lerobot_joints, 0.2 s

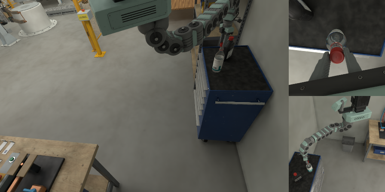R joints 14 33 -20 0 5 -32 -144, 757 175 270, 0 0 -100, -17 -99 0, 34. Torso joints 529. Base. Camera -159 -715 976, 15 67 -73, 93 -35 -14
{"j1.pos": 14.2, "j2.pos": 32.7, "j3.pos": -19.9, "j4.pos": 0.1, "j5.pos": 5.0, "j6.pos": -32.2, "j7.pos": -144.4, "grip.pos": 30, "t1.pos": 529.2, "forward.pos": 0.0, "left.pos": 0.0, "turn_left.pos": 0.0}

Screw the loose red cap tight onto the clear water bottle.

{"j1.pos": 13.1, "j2.pos": 32.5, "j3.pos": -19.3, "j4.pos": 0.0, "j5.pos": 4.7, "j6.pos": -32.0, "j7.pos": -144.7, "grip.pos": 0, "t1.pos": 529.2, "forward.pos": 0.1, "left.pos": 0.1, "turn_left.pos": 0.0}
